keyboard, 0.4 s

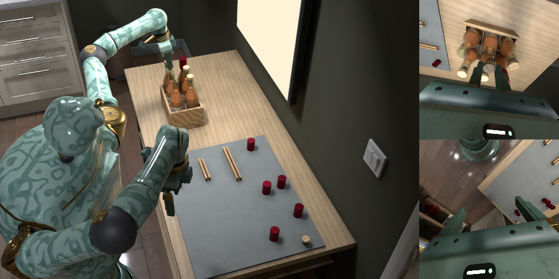R -103 980 794, 0 100 0, 23 0 97, 110. L -178 1052 1548, 17 99 4, -29 1 96, 27. Base. Camera 2161, -1 69 72, 100 1 0

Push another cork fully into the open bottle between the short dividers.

L> d2 f7 x27
